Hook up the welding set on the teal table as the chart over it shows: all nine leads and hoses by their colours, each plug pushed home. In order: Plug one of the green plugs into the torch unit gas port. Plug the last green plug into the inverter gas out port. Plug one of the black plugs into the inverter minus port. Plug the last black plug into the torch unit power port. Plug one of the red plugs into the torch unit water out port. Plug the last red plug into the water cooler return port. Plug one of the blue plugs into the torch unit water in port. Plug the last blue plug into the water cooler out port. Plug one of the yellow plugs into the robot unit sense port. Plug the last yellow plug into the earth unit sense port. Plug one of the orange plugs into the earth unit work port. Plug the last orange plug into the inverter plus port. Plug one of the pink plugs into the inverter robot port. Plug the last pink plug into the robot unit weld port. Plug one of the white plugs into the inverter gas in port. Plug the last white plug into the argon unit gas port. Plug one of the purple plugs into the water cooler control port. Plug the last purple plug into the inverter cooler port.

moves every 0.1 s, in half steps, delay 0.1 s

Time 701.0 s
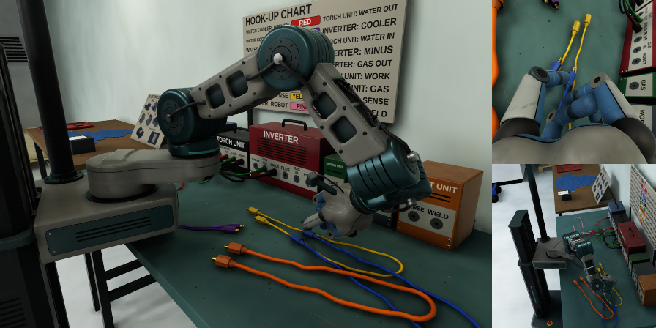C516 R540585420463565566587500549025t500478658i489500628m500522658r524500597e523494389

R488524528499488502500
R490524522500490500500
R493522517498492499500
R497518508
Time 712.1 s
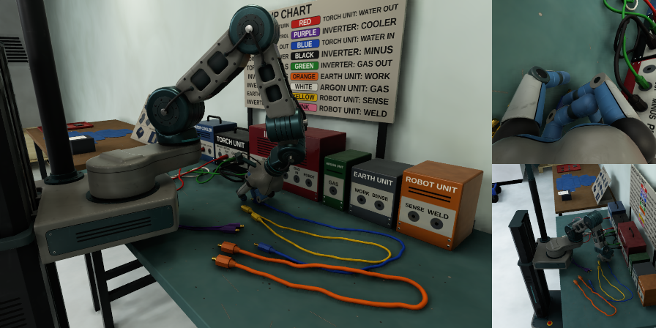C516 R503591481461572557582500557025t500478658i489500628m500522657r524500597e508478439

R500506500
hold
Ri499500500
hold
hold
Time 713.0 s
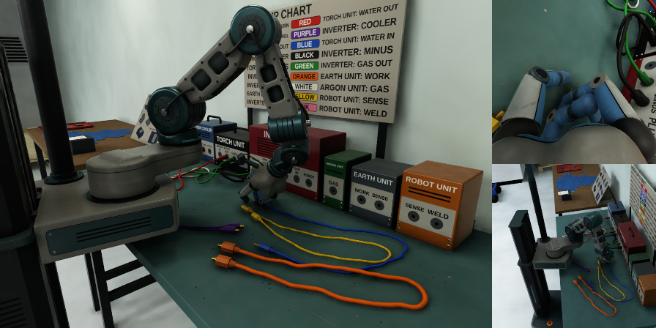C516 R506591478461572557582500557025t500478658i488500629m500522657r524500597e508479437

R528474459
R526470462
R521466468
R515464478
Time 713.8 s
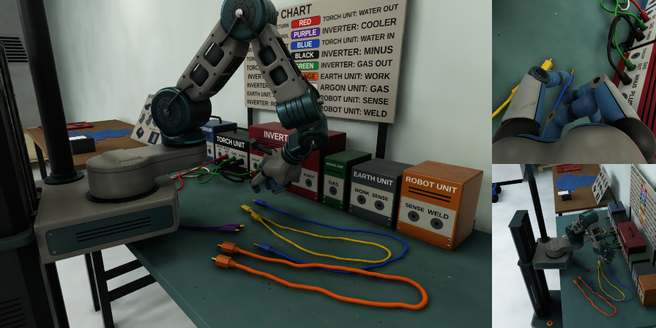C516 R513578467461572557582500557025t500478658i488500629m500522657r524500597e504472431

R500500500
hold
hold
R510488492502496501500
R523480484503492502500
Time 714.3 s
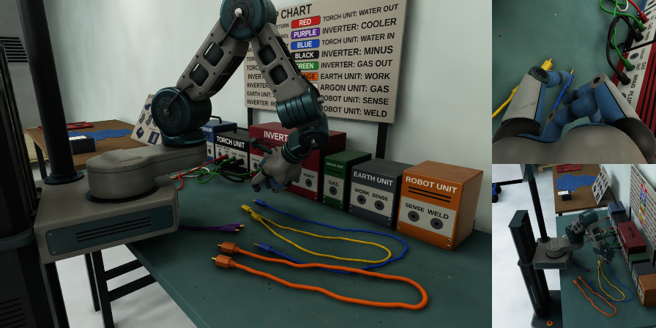C516 R514577466460572557582500558025t500478658i488500629m500522657r524500597e505472431

R535492477507486507500
R538512475510482509500
R533526479510484507500
R522528486507490504500
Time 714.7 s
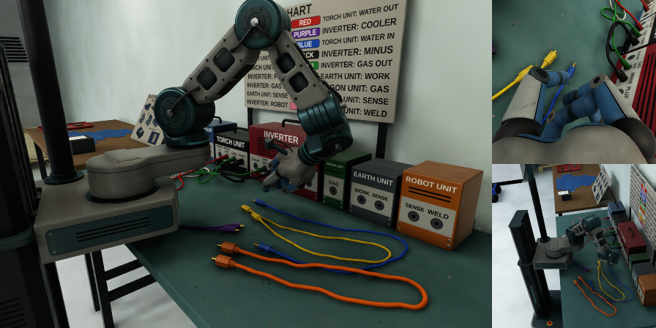C516 R521578462450566556575501566025t500478658i488500629m500522657r524500597e514479425

R509518494
R504508498500498500500
R500502500
hold
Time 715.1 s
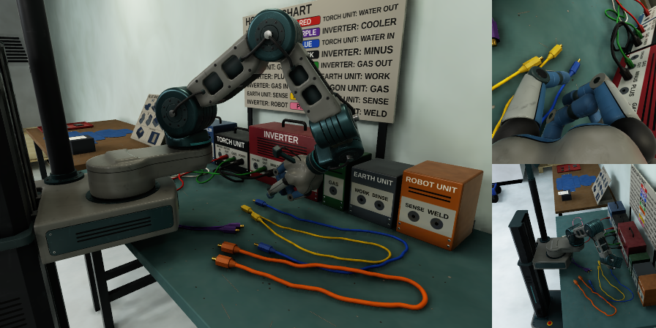C516 R522581461448565556573500568025t500478658i488500629m500522657r524500597e517483424

hold
R485506514
R471512529
R463518540
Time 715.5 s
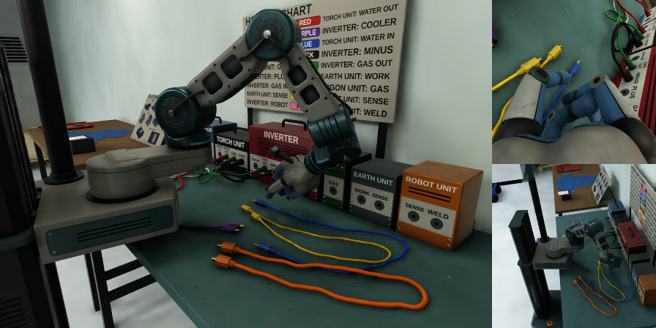C516 R519582464448565556573500568025t500478658i488500629m500522657r524500597e516482426

R464522539500498500500
R468526534
R473528530
R479528524501498498500
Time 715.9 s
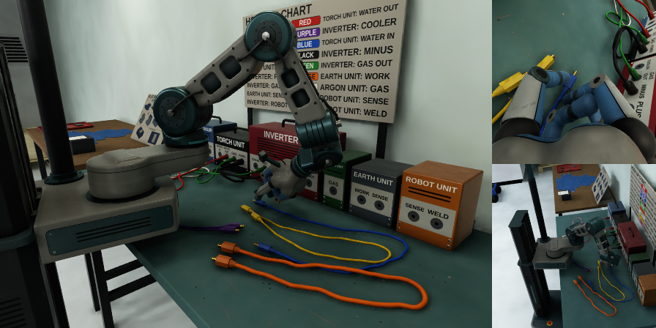C516 R513586470448565555573500569025t500478658i488500629m500522657r524500597e516483430

R484526516
R492522509
R497518505
R499512502
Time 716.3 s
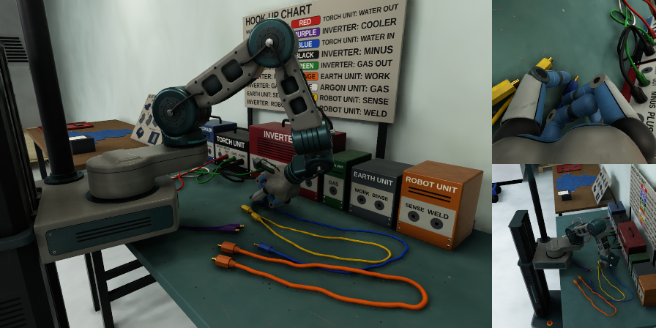C516 R510592473448565555572499569025t500478658i488500628m500522657r524500597e518486432

Ri499500500
hold
hold
R499502502498500499500
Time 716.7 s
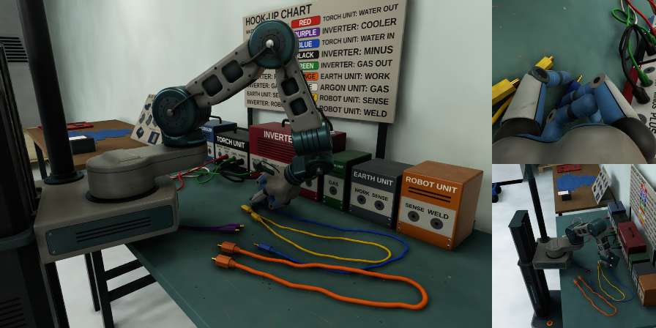C516 R510592473448565555572499569025t500478658i488500627m500522657r524500597e518486433

R499500502497500498500i499500500
hold
Ri499500500
hold
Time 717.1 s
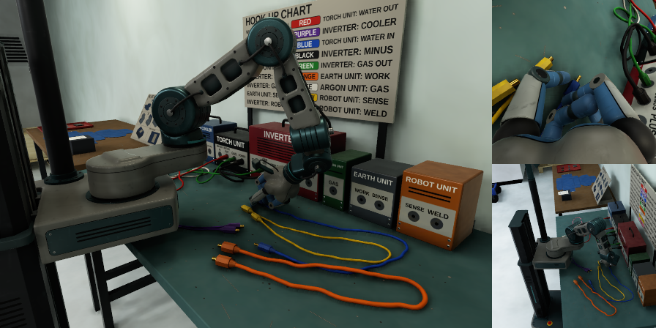C516 R510592474449567554572499569025t500478658i487500627m500522657r524500597e517485434

hold
hold
R501502498i499500500
R501504498
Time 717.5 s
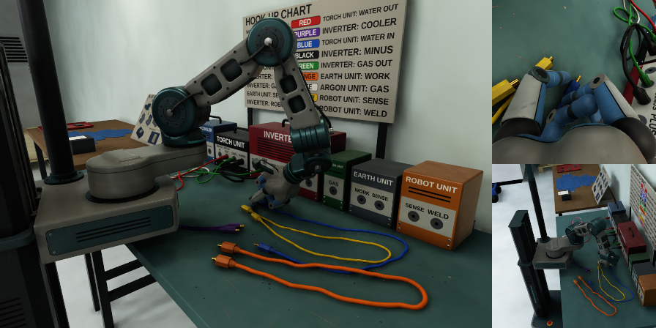C516 R510592473449567554572499569025t500478658i487500627m500522657r524500597e517485433

R500504500
hold
hold
R500502500
R500500500
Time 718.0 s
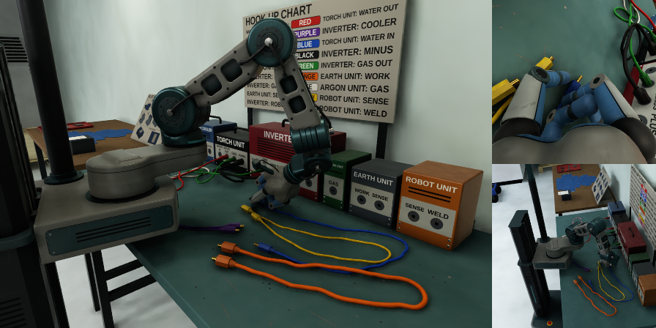C516 R510592473448567554572500569025t500478658i487500627m500522657r524500597e517485433

R500500500500502500500
hold
hold
R500502500
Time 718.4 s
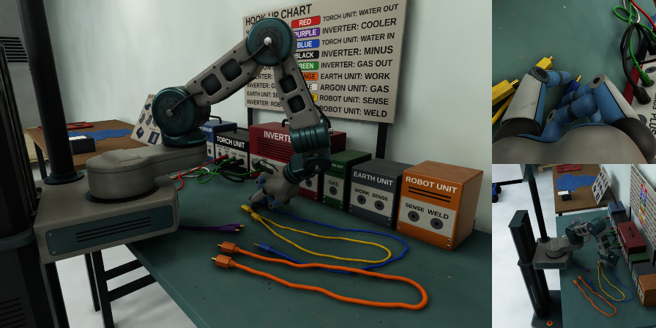C516 R510592474449567554572499569025t500478658i487500627m500522657r524500597e517485433

R500504500
hold
Ri499500500
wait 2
R500500500t500499500
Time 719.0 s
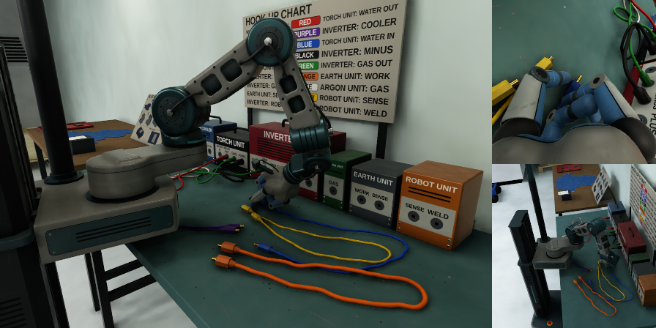C516 R510592474449567554572499569025t500478658i487500627m500522657r524500597e517485433

hold
hold
R501500498t500509500m500495501
Rm500491498
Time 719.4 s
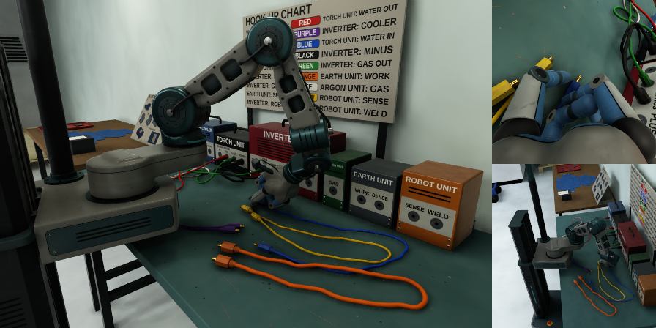C516 R510592474449567554572499569026t500477658i487500627m500522657r524500597e517485434

Rm500491497
R500500500m500489496
Rt500504499m500488494
Rt500506498
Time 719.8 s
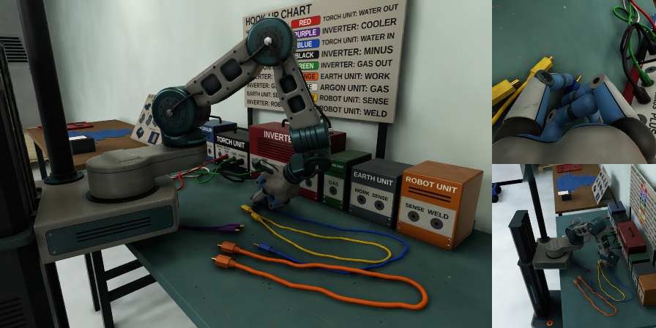C516 R510592473449567554573500569013t500484658i487500627m500516657r524500597e517485433

Rt500508496i498500499
Rt500510495
Rt500511494
Rt500512494
